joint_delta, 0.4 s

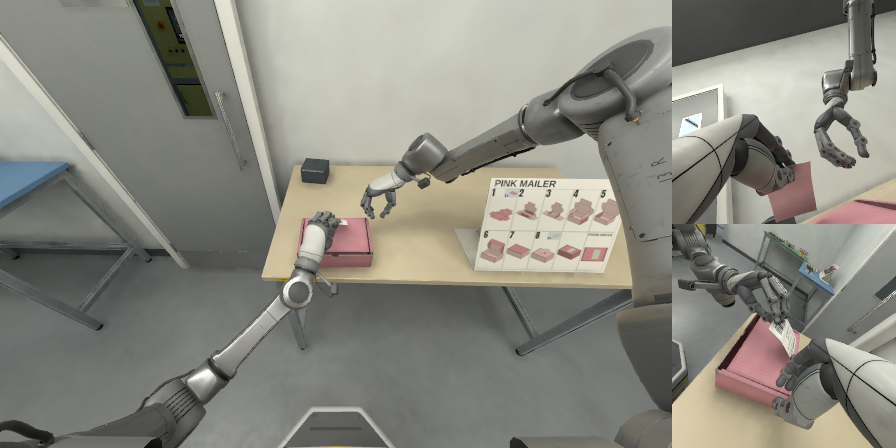R joints 104 44 -141 81 9 36 82, 672 -138 145, -7 -6 -100, 16 98 -8, 16, tips 17 38 132, 24 69 134, 6 73 135, -11 74 131. L joints 11 16 -36 98 -102 -24 125, 616 4 159, 86 -39 -33, -36 0 -93, 0, tips 18 -44 134, 25 -56 135, 7 -58 135, -12 -60 130. Torso joints 817. Base. Head 0 45. Camera 136 0 638, 71 0 -71, 0 -100 0

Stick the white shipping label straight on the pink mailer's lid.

R497496500493502502500513t498490502i501505501m500501501r500500500 L502500499497499499503501t497492497i499504498m500503499 B500500500
